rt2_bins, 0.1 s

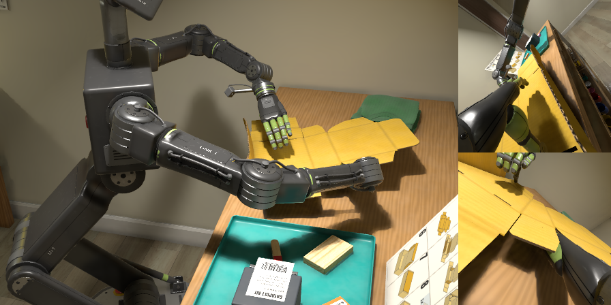R 595 -175 814, 4 20 -98, 22 95 21, 29, tips 55 104 74, 27 143 97, 4 153 102, -18 145 97, -40 124 84. L 443 40 881, 22 -26 -94, 13 96 -24, 96, tips 15 36 107, 21 -130 107, 4 -130 108, -13 -130 105, -30 -124 85. Base. Camera 67 -1422 1732, 14 85 -50, 98 -17 -2

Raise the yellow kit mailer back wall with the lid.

0 128 128 128 128 128 128 176 128 128 128 128 128 128 128 128 128 128 128 128 128 128 128 128 128 126 128 128 128 0 128 128 128 128 128 128 128 128 128 128 128 128 128 128 128 128 128 128
